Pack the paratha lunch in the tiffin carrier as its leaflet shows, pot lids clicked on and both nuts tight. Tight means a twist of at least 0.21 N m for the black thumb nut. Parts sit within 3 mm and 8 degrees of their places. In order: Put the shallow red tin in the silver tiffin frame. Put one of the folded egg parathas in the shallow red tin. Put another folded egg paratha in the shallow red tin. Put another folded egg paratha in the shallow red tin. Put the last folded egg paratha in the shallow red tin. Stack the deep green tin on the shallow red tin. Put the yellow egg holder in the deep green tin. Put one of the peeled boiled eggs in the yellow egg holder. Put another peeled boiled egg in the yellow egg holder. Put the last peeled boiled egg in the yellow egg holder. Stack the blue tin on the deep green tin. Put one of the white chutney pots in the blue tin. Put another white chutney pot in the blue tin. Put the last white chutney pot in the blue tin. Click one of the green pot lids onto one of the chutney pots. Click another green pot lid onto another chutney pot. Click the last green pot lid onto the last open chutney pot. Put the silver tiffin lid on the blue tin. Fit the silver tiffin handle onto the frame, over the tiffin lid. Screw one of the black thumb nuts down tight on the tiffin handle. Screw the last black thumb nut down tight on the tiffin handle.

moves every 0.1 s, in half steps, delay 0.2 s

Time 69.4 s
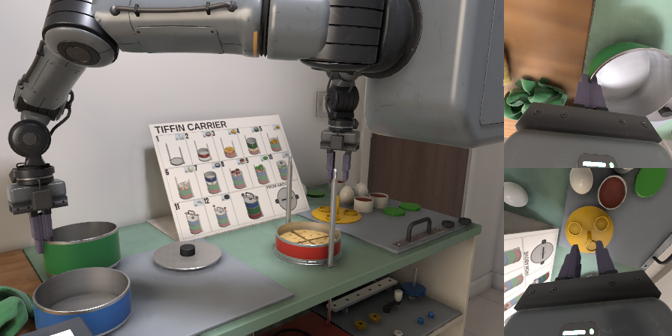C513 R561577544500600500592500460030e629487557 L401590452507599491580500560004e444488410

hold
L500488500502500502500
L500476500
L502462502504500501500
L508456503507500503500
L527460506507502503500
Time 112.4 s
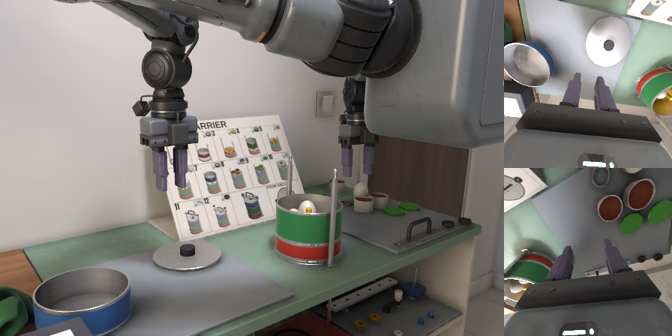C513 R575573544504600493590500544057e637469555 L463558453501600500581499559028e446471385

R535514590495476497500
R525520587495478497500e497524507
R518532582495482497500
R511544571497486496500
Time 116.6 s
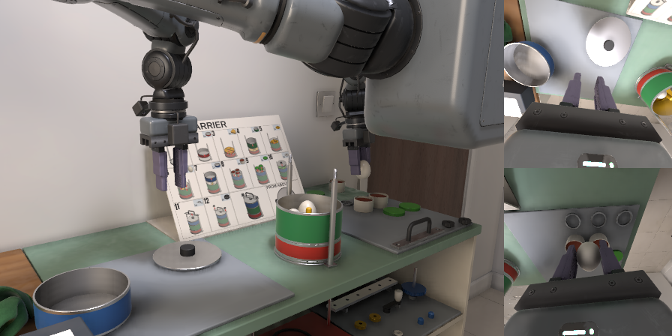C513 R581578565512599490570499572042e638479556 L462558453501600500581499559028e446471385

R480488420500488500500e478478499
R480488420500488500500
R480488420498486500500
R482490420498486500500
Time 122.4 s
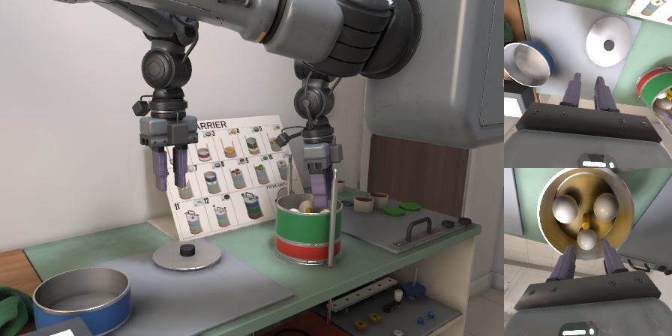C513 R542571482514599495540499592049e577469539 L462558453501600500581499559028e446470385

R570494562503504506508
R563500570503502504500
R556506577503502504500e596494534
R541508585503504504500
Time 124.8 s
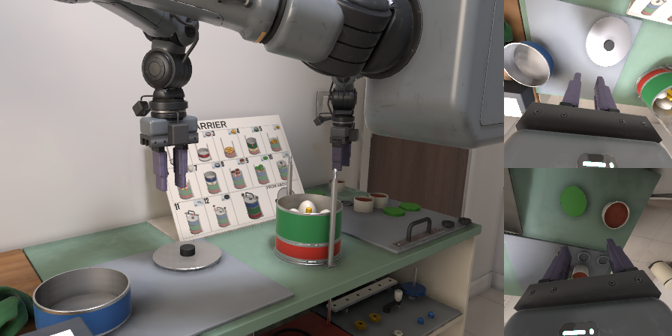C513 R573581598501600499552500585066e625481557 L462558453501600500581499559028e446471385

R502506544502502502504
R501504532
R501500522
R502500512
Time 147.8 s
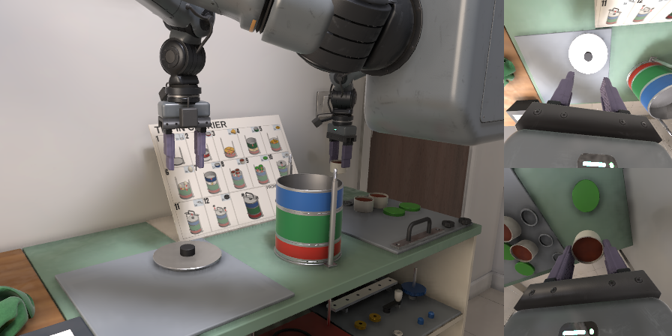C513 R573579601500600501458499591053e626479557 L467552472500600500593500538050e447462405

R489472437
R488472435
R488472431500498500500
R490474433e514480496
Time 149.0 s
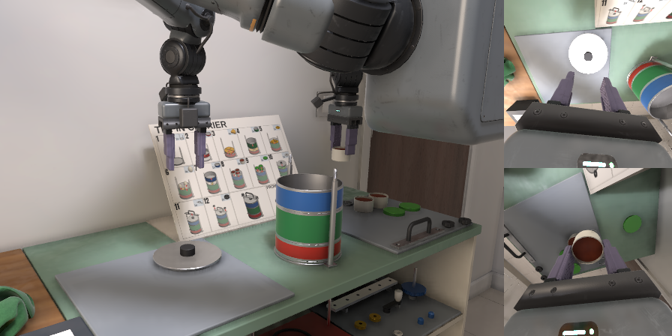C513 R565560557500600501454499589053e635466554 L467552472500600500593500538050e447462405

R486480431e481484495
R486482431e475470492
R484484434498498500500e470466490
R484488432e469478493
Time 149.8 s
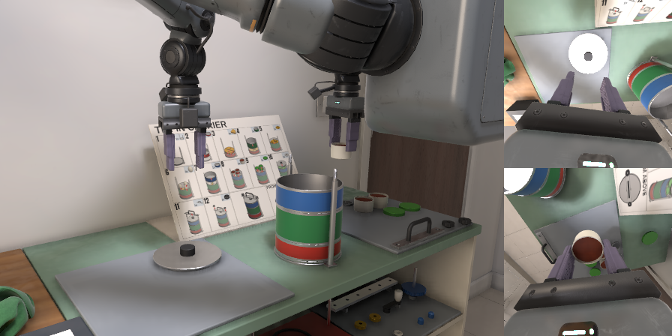C513 R559553527499600501453499588053e623457552 L467552472500600500593500538050e447462405

R482500432
R482498432
R482496432e443486482
R482496432
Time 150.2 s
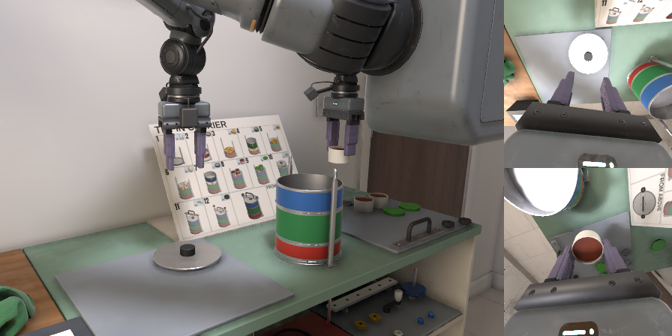C513 R554553512499600501453499588053e612456550 L467552472500600500593500538050e447462405

R478498432
R468500436
R457498444
R449498453
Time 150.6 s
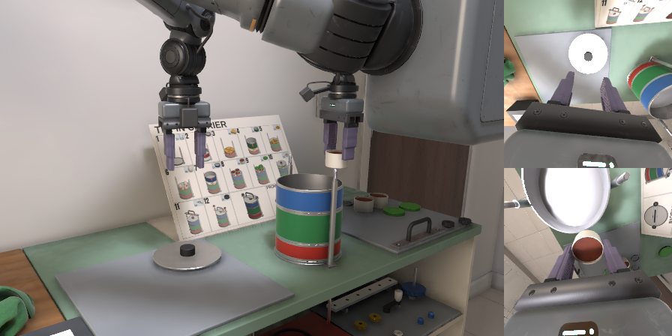C513 R549553497500600501453499588053e597454545 L467552472500600500593500538050e447462405

R442498460500500500500
R440502464
R441506468
R450514473e453506467
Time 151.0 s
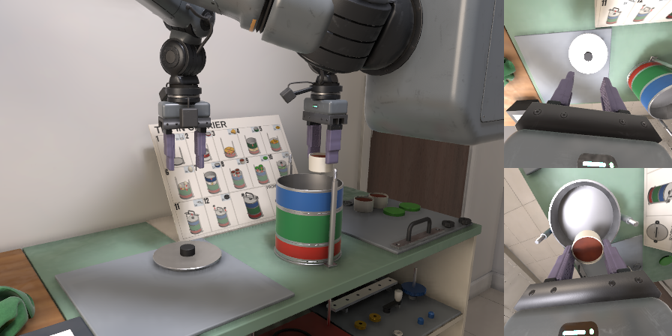C513 R537553487500600501453499588053e583455538 L467552472500600500593500538050e447462405

R458524478
R471534484
R483540492
R490538498
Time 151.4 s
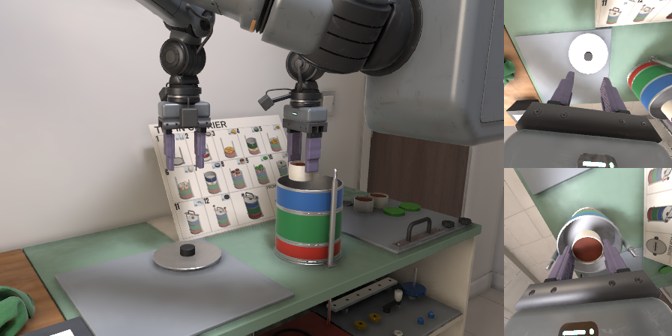C513 R527558482500600501453500588053e573458532 L467552472500600500593500538050e447462405

R495532497
R500528498
R502524498
R502518498
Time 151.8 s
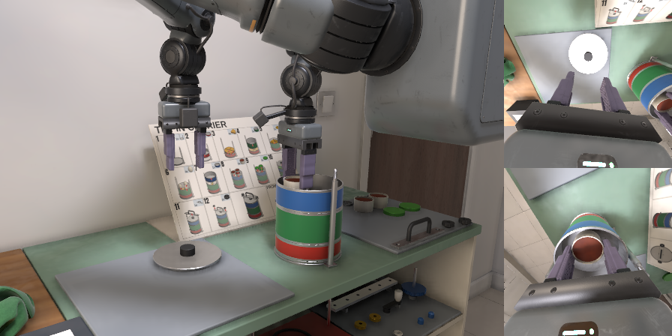C513 R526566481500600501453499588053e570463531 L467552472500600500593500538050e447462405

R500512498
R500506500
hold
hold
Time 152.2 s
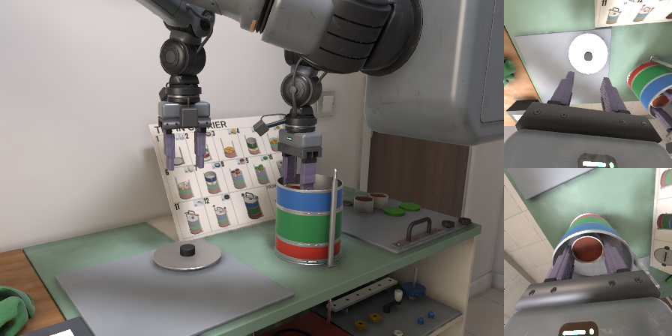C513 R526569481500600501453499588053e569465531 L467552472500600500593500538050e447462405

hold
R498502500
R496504501
R496504501
R496504501
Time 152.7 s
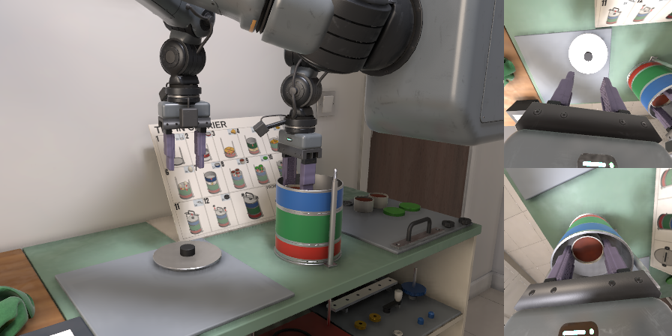C513 R526569481500600501453499588053e569465531 L467552472500600500593500538050e447462405

R498506500
R500506500
hold
hold
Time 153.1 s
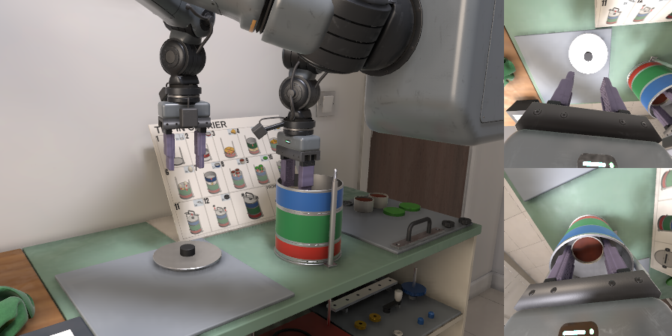C513 R525570481500600501453499588053e568466531 L467552472500600500593500538050e447462405

R502504500
hold
hold
R500504500500500500514
R500504500500500500506
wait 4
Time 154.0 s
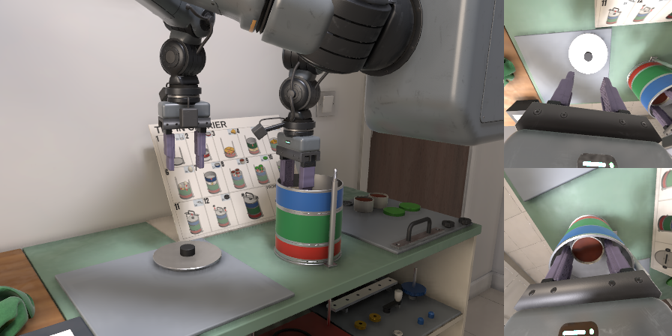C513 R525571481500600501453499588059e568466531 L467552472500600500593500538050e447463405

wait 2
R502488500
R502474502
R500462502
R500452502500502500504
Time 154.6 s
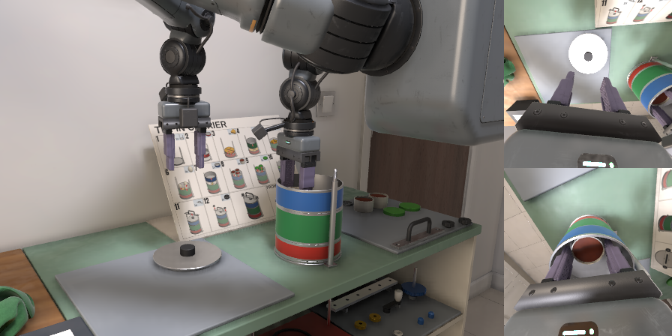C513 R525569481500600501453499588059e569465531 L467552472500600500593500538050e447462405

R512452510500510498500
R525458521500518500500
R539476533500526500500
R549492541500532498500
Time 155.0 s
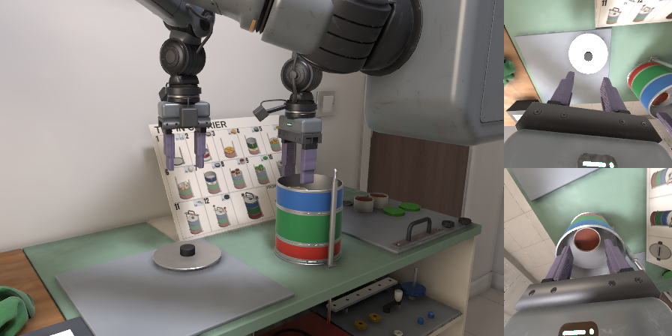C513 R527559483500600500458499591062e575459534 L467552472500600500593500538050e447462405

R553500543500536500500e554496537
R553500543500536500500
R551500543500536500500
R551502543500536498500
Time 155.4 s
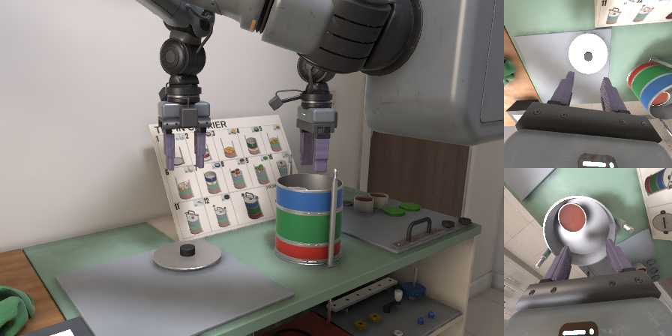C513 R538557492499600501482499598063e587458542 L467552472500600500593500538050e447462405

R547504542500536498500
R540508541500538500500
R532510540500538500500
R526512537500536500504
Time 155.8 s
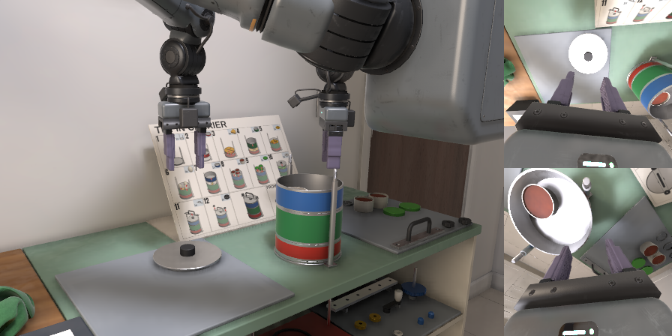C513 R549557502500600500510500600063e600460549 L467552472500600500593500538050e447462405

R522516537500536500500
R522516539500536500500
R522516539500536500500
R520516538502536498500e534508509
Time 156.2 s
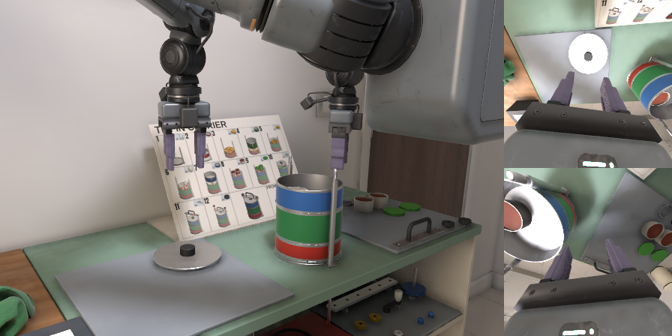C513 R554561510500600500538500593064e610464553 L467552472500600500593500538050e447462405

R522516537502536498500e531508506
R522516537500538500500e538512509
R522516537500538500500
R520516538500536500503
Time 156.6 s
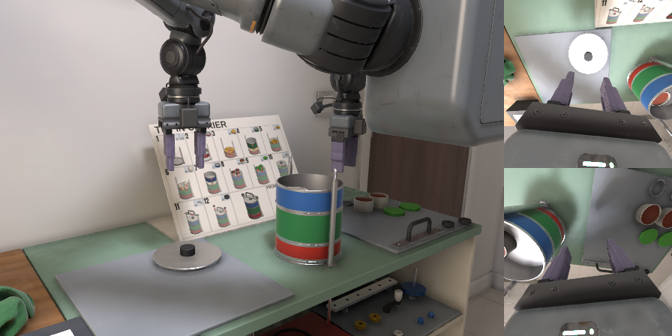C513 R559564519501600500562499578067e618467554 L467552472500600500593500538050e447462405

R521518535500536500500
R521516535500536500500
R522514537502536500500
R522516537502536500503
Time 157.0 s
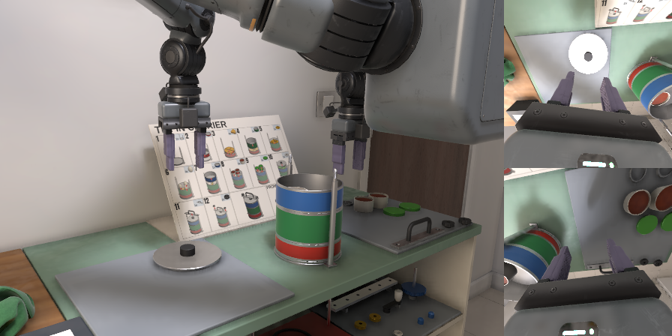C513 R564568527500600500582500557067e626470556 L467552472500600500593500538050e447462405

R522518537500536500496
R522516537500538500500
R522514537500538500500e532508497
R522514537500536500506e532506497
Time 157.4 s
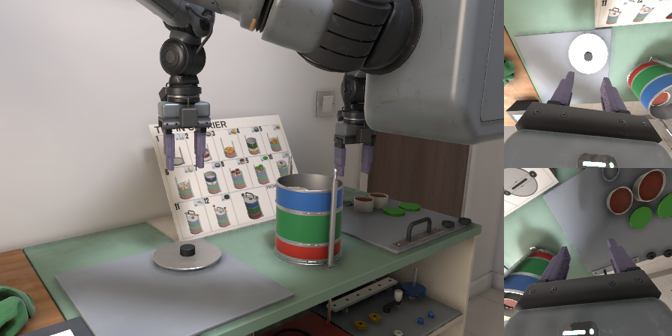C513 R569571535501600500595500532071e634474556 L467552472500600500593500538050e447462405

R524514537500536500500e532510497
R524516537500536500500e530512498
R524522537500536500514e528514498
R524528537500536500500
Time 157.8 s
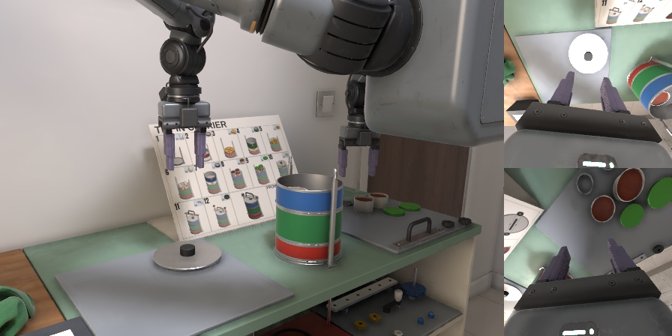C513 R574575543500600499600500504067e641476555 L467552472500600500593500538050e447463405

R525538533502534500495
R524548527502532500500
R519554519500522500500
R512556512500510500500
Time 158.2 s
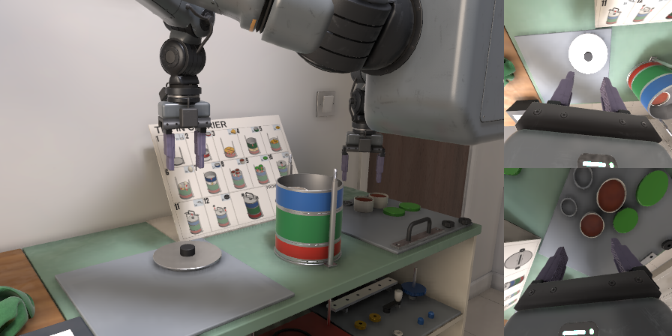C513 R580582551501600500597499476082e645481555 L467552472500600500593500538050e447462405

R505550505500504502500
R500540502500502502495
R500528500
R498520500500500500497
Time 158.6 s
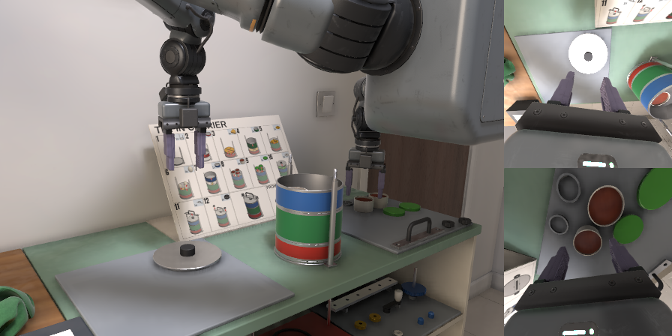C513 R582594553500600499595500468071e645487555 L467552472500600500593500538050e447462405

R500510500
hold
hold
hold
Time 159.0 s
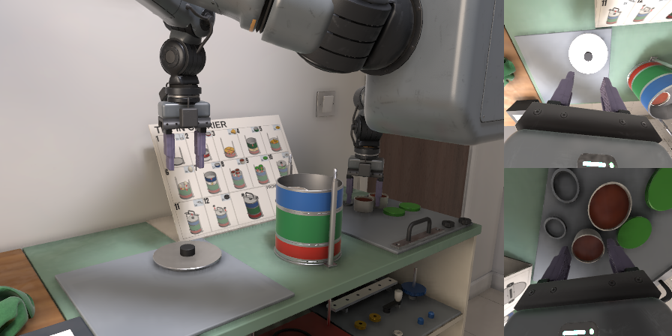C513 R582597553500600499595500468068e644488556 L467552472500600500593500538050e447462405

R498500500500500500495
hold
R500500500500500500495
hold
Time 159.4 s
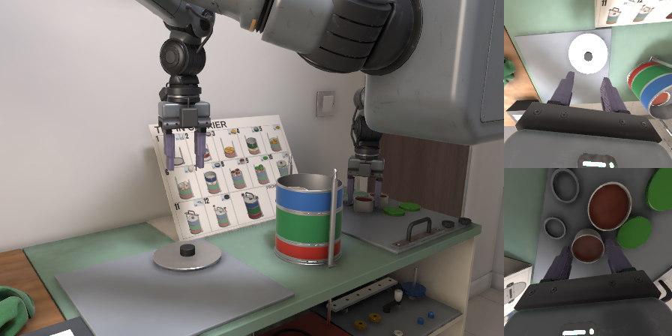C513 R582597553500600499595500468063e644488556 L467552472500600500593500538050e447462405

R500500500500500500495
hold
R500500500500500500495
hold
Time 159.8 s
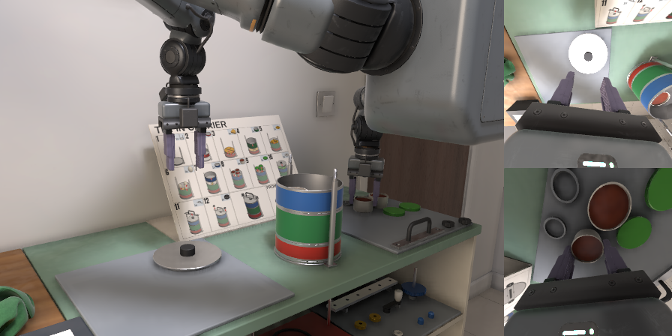C513 R582597553500600499595500468054e644488556 L467552472500600500593500538050e447462405

R500500500500500500495
hold
R500500500500500500504
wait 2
R500492500
R500484500
R500478498e500484498
R499474496
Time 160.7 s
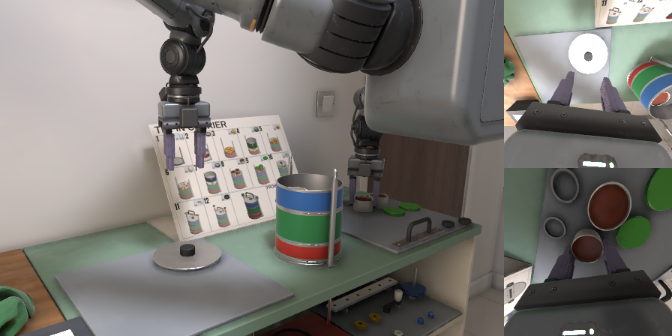C513 R582596553500600499595500468053e645487556 L467552472500600500593500538050e447462405

R497468496
R497464496
R495460493500498500500
R492454487500496500500
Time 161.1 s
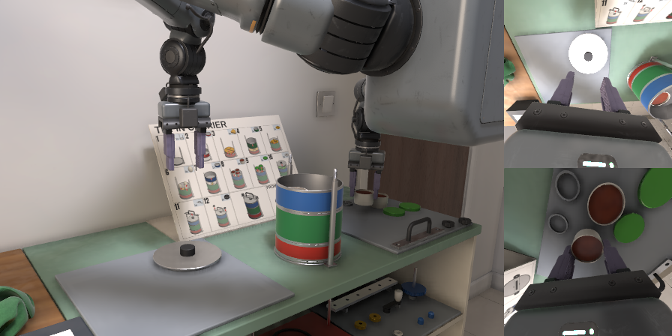C513 R581590553500600499595500468053e646484555 L467552472500600500593500538050e447463405

R489454479500496498500
R482452474500494500500
R477454465500492500500
R474458459500490500500e472472502
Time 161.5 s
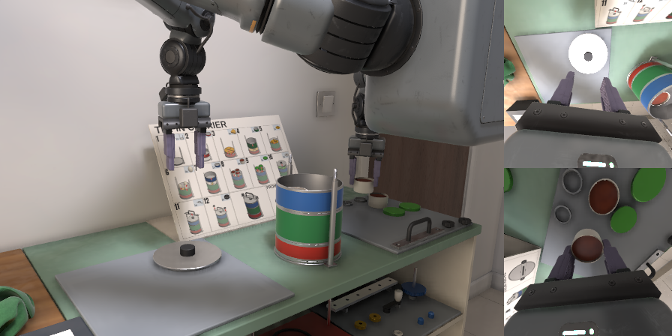C513 R579580549500600500596500471053e646479555 L467552472500600500593500538050e447463405

R471460456500488500500
R469460456500488500500
R469462454500488500500e457458498
R469462454500490498500e453450495
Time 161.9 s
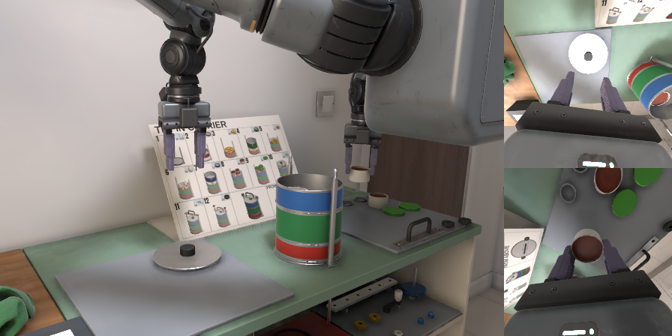C513 R573570540500600500598500479053e639474555 L467552472500600500593500538050e447463405

R469462454498490498500e457462494 Le502494502
R469462452498488500500e459472496
R467464452500488500500e457472494
R466468450500490500500e450462487
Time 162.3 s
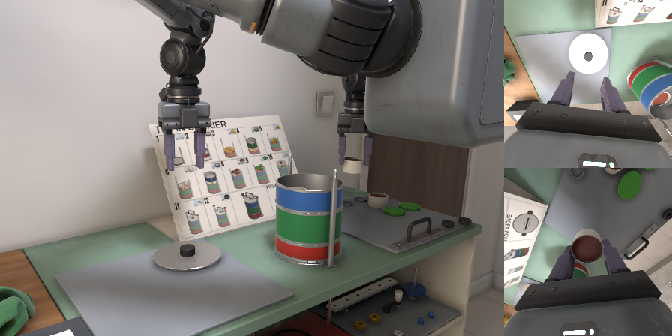C513 R566562530501600500599499487053e629465554 L467552472500600500593500538050e447461405

R466470448500492500500e449454481
R466474448500492500500e447462482
R468482446e445478486
R468488444498498500500e443486486
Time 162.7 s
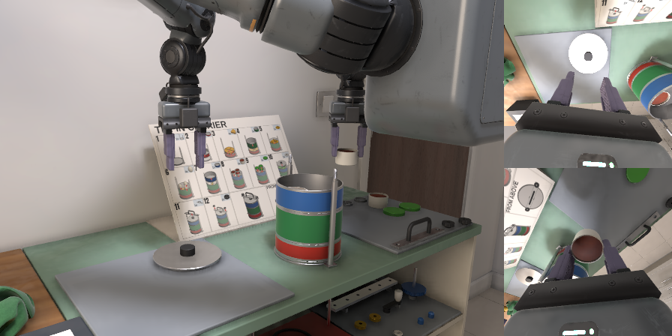C513 R559555518500600500600500495053e617456551 L467552472500600500593500538050e447462405

R465494442498498500500e439492483
R461496443e436496479
R458500446e434498477
R452500450e433498473
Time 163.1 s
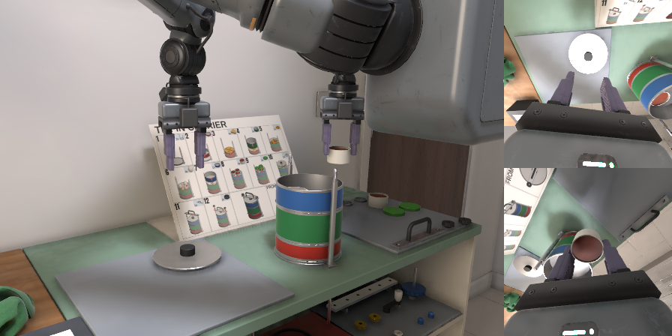C513 R551552506501600500600499497053e603454547 L467552472500600500593500538050e447462405

R448500461
R445504470
R452516479
R463526485
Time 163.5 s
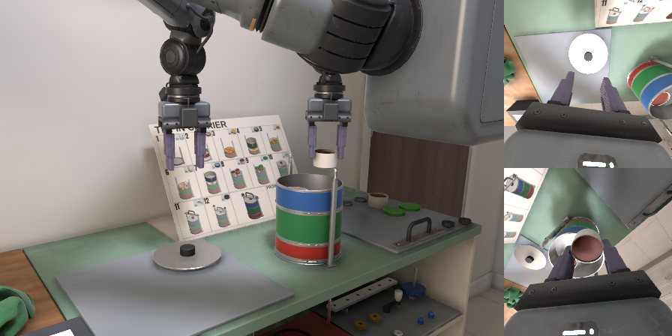C513 R540553496501600500600499497053e589454541 L467552472500600500593500538050e447462405

R478536491
R491540495
R498538498
R500532500
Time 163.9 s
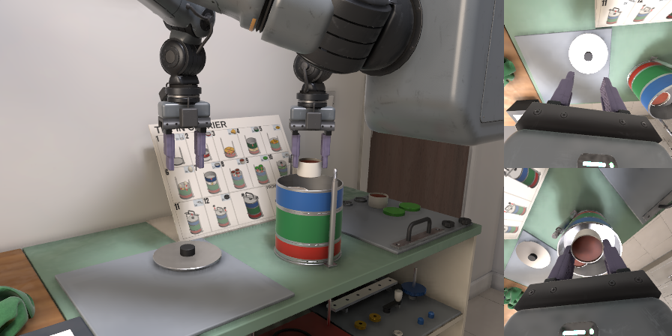C513 R534559493501600499600499497053e582460539 L467552472500600500593500538050e447462405

R500528500
R500524502
R502518502
R502512500
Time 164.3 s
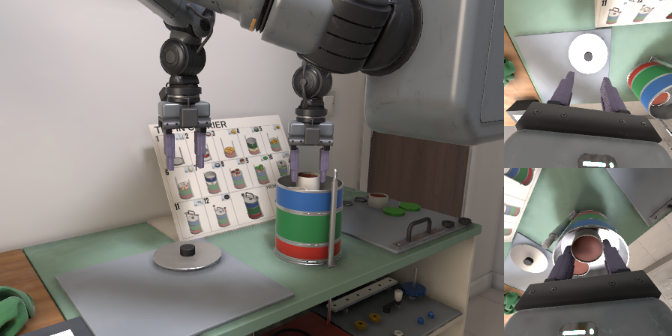C513 R533566493500600499600500497053e580464540 L467552472500600500593500538050e447462405

R500506500
hold
hold
R498502502
